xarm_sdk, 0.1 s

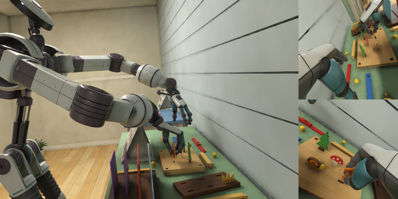R 702 -50 848, 0 0 -100, 100 0 0, 1, tips 21 46 153, 30 67 155, 6 68 154. L 798 256 935, 0 0 -100, -43 90 0, 119, tips 21 14 152, 30 -130 154, 6 -130 154. Base. Camera 555 -1224 1252, 4 99 -11, 100 -5 -9
right.set_servo_cartesian([701.9, -50.4, 848.5, 179.8, -0.1, 90.1])
right.set_gripper_position(9)
right.move_thumb(21.3, 45.9, 152.7)
right.move_index(29.7, 67.3, 154.7)
right.move_middle(6.2, 68.0, 154.2)
left.set_servo_cartesian([798.0, 255.8, 935.1, -180.0, 0.0, -154.6])
left.set_gripper_position(850)
left.move_thumb(21.4, 13.6, 151.9)
left.move_index(29.9, -129.6, 153.6)
left.move_middle(5.8, -130.2, 154.5)
base.move(0.0, 0.0, 0.0)

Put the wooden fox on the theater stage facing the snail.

right.set_servo_cartesian([702.1, -48.4, 835.5, 179.8, -0.1, 90.1])
right.set_gripper_position(0)
right.move_thumb(23.2, 56.5, 149.4)
right.move_index(29.1, 61.1, 152.0)
right.move_middle(6.3, 64.3, 152.5)
left.set_servo_cartesian([797.5, 255.6, 934.3, -180.0, -0.1, -154.6])
left.move_thumb(21.4, 13.5, 151.9)
left.move_middle(5.8, -130.1, 154.5)
base.move(0.0, -0.1, 0.0)
